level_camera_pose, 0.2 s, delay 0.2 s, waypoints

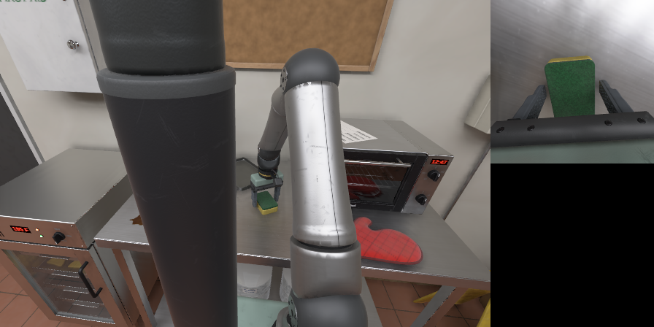R 84 553 662, 0 100 0, -93 0 -37, 82. Base. Camera 579, 1 51 86, 100 -1 0
R521638415500600500407500463082 B500500500

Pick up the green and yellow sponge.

R521639415501600500407501464045 B500499500
